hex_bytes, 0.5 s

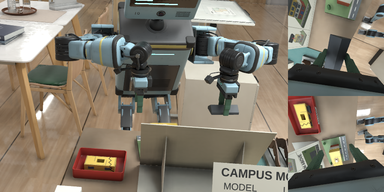R 13 633 1271, 0 100 -1, -10 1 100, 82. L 349 647 1293, 0 100 0, -11 0 99, 55. Base. Camera 1568, 2 43 90, 100 -5 0

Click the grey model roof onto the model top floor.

C949248228007F77FF32F800800800800800800999800800800
